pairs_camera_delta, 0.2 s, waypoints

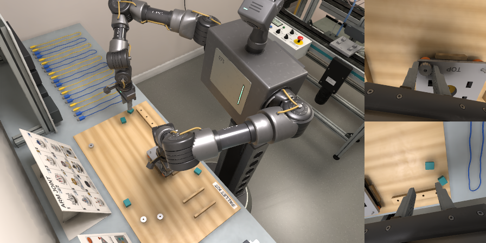R -272 -83 1434, -7 61 79, -61 -65 45, 42. L -77 222 1329, -7 61 79, -46 -72 52, 29. Base. Camera 1250, 7 -62 -79

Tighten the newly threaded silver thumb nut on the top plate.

R: position x=+0 y=+1 z=+0 rotation rx=+0.2 ry=+0.2 rz=+0.0 | L: position x=+0 y=+0 z=+0 rotation rx=+1.2 ry=-11.3 rz=-14.4 grip=+6 | base forward=+0 left=+0 turn_left=+0.1
